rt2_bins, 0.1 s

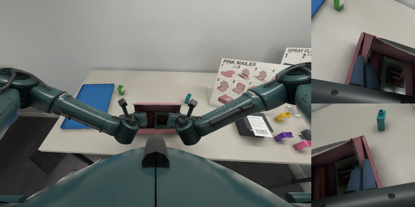R 438 -108 119, 77 -3 -64, -11 -99 -9, 2. L 441 93 120, 77 1 -64, 8 -99 8, 2. Base. Head 0 50. Camera 106 0 598, 64 0 -77, 0 -100 0

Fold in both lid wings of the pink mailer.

0 127 127 125 128 120 129 255 127 127 125 129 120 128 255 128 128 128 128 128
